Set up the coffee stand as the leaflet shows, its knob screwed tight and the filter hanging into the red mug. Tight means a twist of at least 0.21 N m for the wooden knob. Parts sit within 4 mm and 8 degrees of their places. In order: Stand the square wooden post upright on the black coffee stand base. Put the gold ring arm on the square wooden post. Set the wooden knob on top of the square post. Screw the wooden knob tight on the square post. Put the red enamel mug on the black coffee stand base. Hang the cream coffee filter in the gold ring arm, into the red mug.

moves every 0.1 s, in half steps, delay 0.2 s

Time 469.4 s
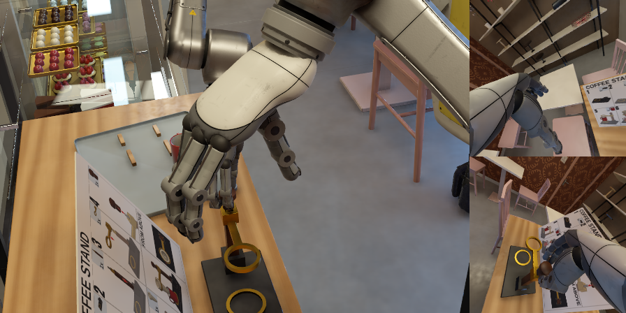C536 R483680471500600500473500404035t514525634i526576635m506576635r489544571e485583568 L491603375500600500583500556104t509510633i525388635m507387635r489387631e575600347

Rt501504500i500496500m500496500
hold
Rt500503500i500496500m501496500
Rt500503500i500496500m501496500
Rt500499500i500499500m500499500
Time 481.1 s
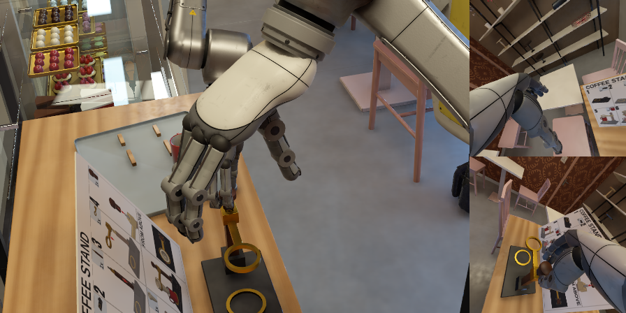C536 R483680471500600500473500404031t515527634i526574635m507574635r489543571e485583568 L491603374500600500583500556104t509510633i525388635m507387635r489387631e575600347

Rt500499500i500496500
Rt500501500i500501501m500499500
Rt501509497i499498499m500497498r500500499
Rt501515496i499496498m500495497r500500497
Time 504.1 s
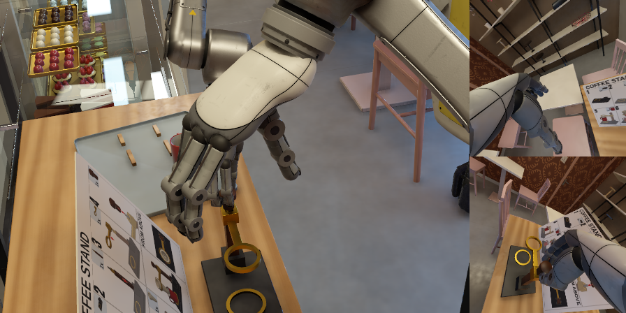C536 R483680471500600500473500404023t515531634i526570635m507570635r489544568e485583568 L491603375500600500583500556104t509510633i525388635m507387635r489387631e575600347

Rt500499500i500501500m500501500
Rt500499500i500502500m500501500
Rt500499500m500502500
Rt499496500i500504500m500505500
Rm500504500
Ri500503500m500503500
Rt500499500i500502500r500500501
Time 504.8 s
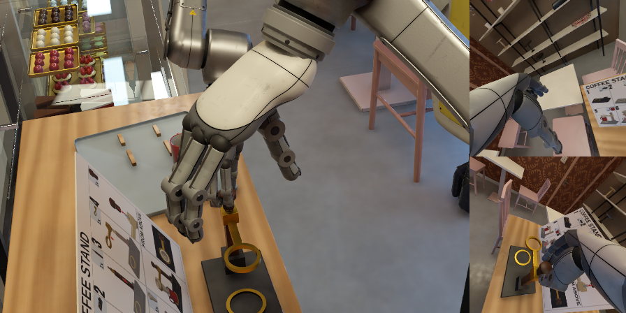C536 R483680471500600500473500404031t515527634i525574635m507574636r489544570e485583568 L491603374500600500583500556104t509510633i525388635m507387635r489387631e575600347

Rm500501500
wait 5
Rt501504500i500497500m500496500
Rt501505500i500495500m500494500
Rt501505500
Rt501504500i500495500m500495500
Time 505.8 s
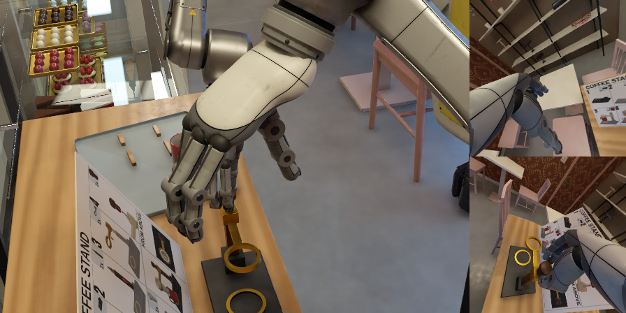C536 R483680471500600500473500404034t514525634i526576635m507576636r489544571e485583568 L491603374500600500583500556104t509510633i525388635m507387635r489387631e575600347

Rt500502499i500499500m500499499
Rt501511497i499496499m500495498r500500498
Rt501518494i499493497m500492496r500500497
Rt502519494i499492497m500491496r500500497
Rt501520494i499491497m499490496r500500497
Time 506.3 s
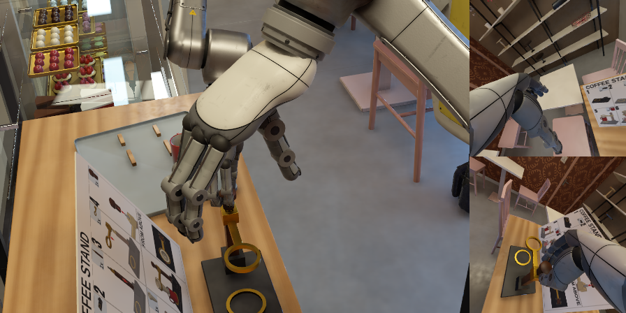C536 R483680471500600500473500404024t515531634i525570635m507570635r489544570e485583568 L491603375500600500583500556104t509510633i525388635m507387635r489387631e575600347

Rt501519495r500500497
Rt501519495i499492498r500500497
Rt501516496i499493499m500492498r500501497
Rt501514496i499494499m500493498r500501497
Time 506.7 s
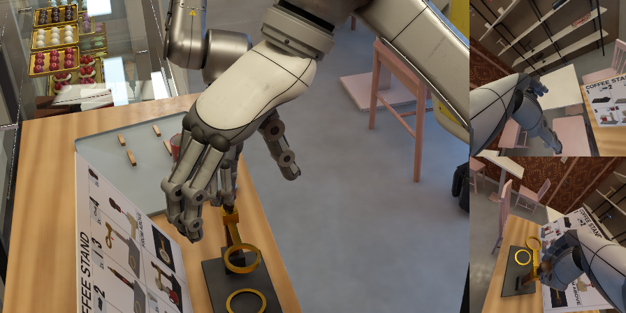C536 R483680471500600500473500404022t515532634i525569634m506569635r489544566e485583568 L491603375500600500583500556104t509510633i525388635m507387635r489387631e575600347

Rt500507498i499497499m500496499r500500499
Rt500501500i500500499m500500499r500499502
Rt500500499
Rt500500499i500501500m500501500
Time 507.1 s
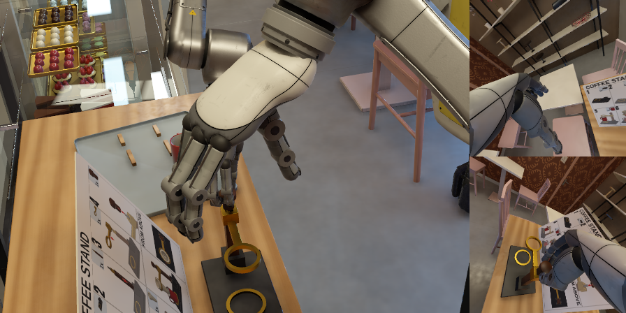C536 R483680471500600500473500404023t515530634i525570635m506570635r489544564e485583568 L491603374500600500583500556104t509510633i525388635m507387635r489387631e575600347

Rt500500499i500501500m500501500
Ri500502500m500502500
Rt499497500i500504500m500504500
Ri500503500
hold
Ri500501500m500502500r500500502
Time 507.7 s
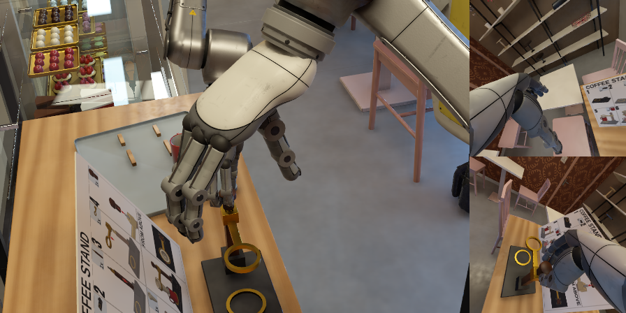C536 R483680471500600500473500404028t515528633i526572635m506572635r489544566e485583568 L491603374500600500583500556104t509510633i525388635m507387635r489387631e575600347

Rt500499501i500502501r500500504
Rt500499501r500500504
Rr500500503
Ri500501500r500500502
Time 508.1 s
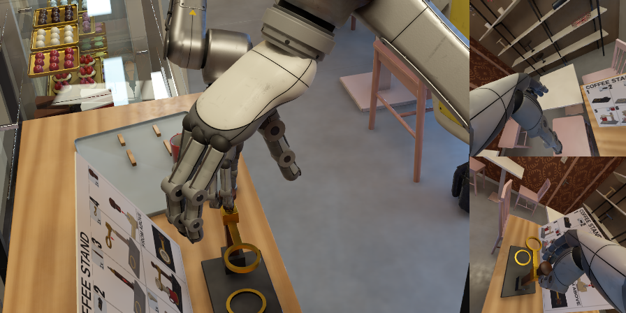C536 R483680471500600500473500404035t514525634i526576635m506576635r489544569e485583568 L491603374500600500583500556104t509510633i525388635m507387635r489387631e575600347

Rt501504500i500496500m501497500
Rt501506500i500495500m501496500r500500501
Ri500495500m500496500
Rt501504500i500495500m500496500
Rt500503499i500499500m500499500
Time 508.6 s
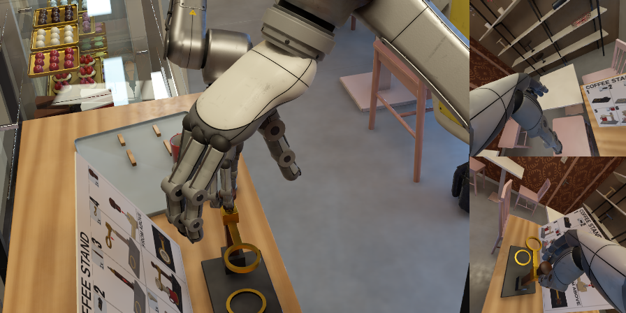C536 R483680471500600500473500404029t515528634i526573636m507574635r489544571e485583568 L491603374500600500583500556104t509510633i525388635m507387635r489387631e575600347

Rt501511497i499496498m500497498r500500498
Rt502519494i499492497m499493497r500500497
Rt502521493i499490497m499491497r500500497
Rt502521493m500491497r500500497
Rt502522493i498489497m500491497r500500497
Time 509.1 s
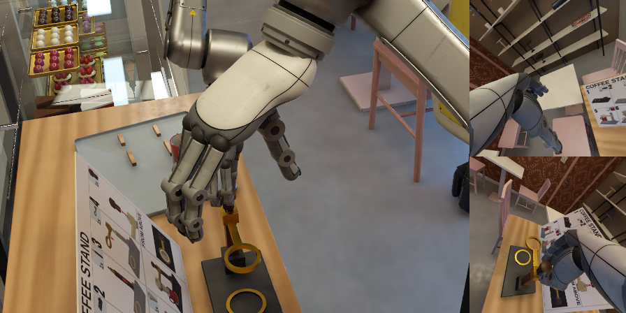C536 R483680471500600500473500404022t516532634i526570635m506570634r489544569e485583568 L491603375500600500583500556104t509510633i525388635m507387635r489387631e575600347

Rt502522493r500500497
Rt502521493r500500497
Rt501521493i498490497r500501497
Rt501511498i499495499m500496499r500500499
